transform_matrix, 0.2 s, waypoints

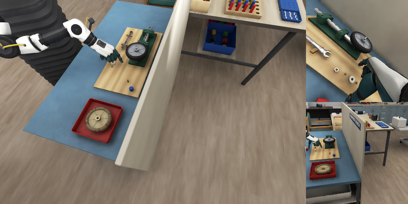R 397 -418 46, 0 0 -100, 88 -47 0, 72, tips 15 -12 123, 16 106 123, 6 44 74, -10 40 66, -21 39 59. Base. Camera 465 -1047 647, 12 44 -89, 96 -29 -2
matrix: 0.472 0.881 0.004 0.397 0.881 -0.472 0.002 -0.418 0.003 0.003 -1.000 0.046; gripper: 0.072; thumb: 0.015 -0.012 0.123; index: 0.016 0.106 0.123; middle: 0.006 0.044 0.074; ring: -0.010 0.040 0.066; little: -0.021 0.039 0.059
base: 0.000 0.000 0.000

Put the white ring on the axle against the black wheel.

matrix: 0.471 0.882 0.004 0.397 0.882 -0.471 0.003 -0.418 0.005 0.002 -1.000 0.036; gripper: 0.060; thumb: 0.015 -0.001 0.124; index: 0.015 0.094 0.123; little: -0.021 0.040 0.059
